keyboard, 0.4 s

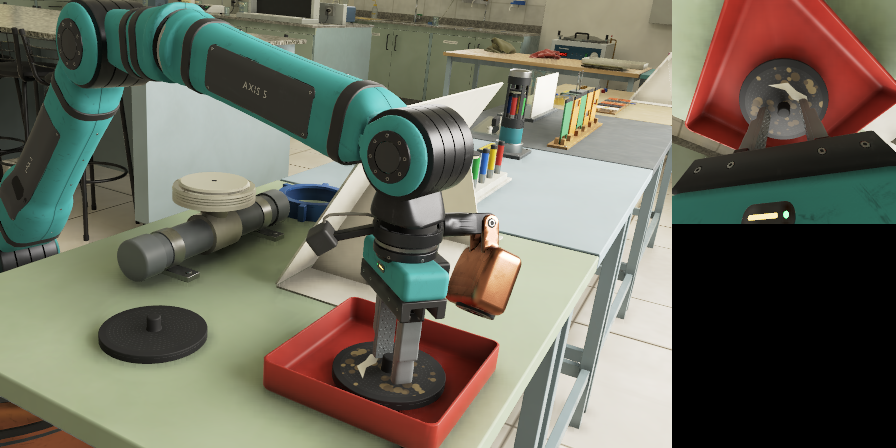R 86 359 617, 0 100 0, -31 0 95, 42. Camera 386, 2 33 94, 100 -7 0

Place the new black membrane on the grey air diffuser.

> a1 r11 w2
